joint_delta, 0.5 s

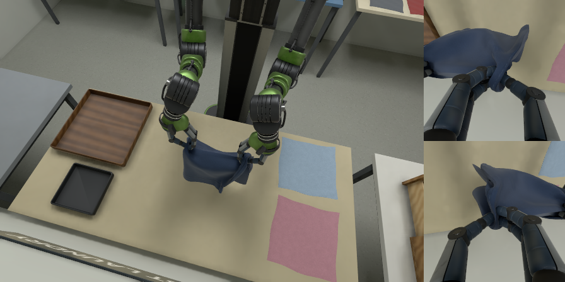R joints -13 26 96 -24 -109 -95, 631 -96 320, 14 34 -93, -23 92 31, 2, tips 0 -8 144, 12 10 146, -12 12 147. L joints -12 26 96 -24 -109 -96, 630 110 322, 15 -34 -93, 22 93 -31, 0, tips 0 13 143, 12 -2 144, -12 -1 146. Torso joints 779. Base. Camera 956 57 1016, -46 -9 -88, -26 97 3

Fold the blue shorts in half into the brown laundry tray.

R500500501500499500498t500525485i500480491m500477489 L500500501499499499500t500478488i500516491m500520488 B500390501
